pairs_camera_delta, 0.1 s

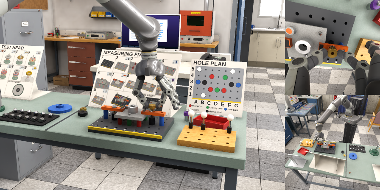R 38 32 1227, 7 97 25, 98 -2 -20, 23, tips 0 -25 175, 30 95 176, 0 22 177, -30 94 176. Base. Camera 440, 1 -97 -26

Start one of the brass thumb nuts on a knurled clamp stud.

position x=+0 y=+2 z=+0 rotation rx=-0.6 ry=+27.1 rz=+7.0 grip=-15 thumb thumb_x=+0 thumb_y=+15 thumb_z=-5 index index_x=+0 index_y=+0 index_z=+0 middle middle_x=+0 middle_y=-23 middle_z=-9 ring ring_x=+0 ring_y=+0 ring_z=+0 | base forward=+0 left=+0 turn_left=+0.0
